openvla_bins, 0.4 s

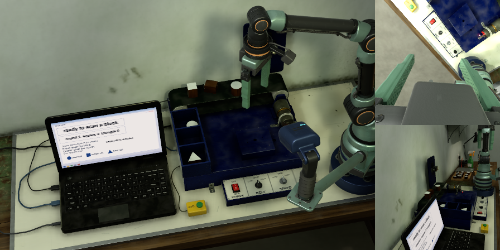R 172 -82 1586, 5 67 74, 58 -62 53, 80. Camera 1482, -5 -67 -74

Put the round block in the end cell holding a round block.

128 124 139 128 128 128 217
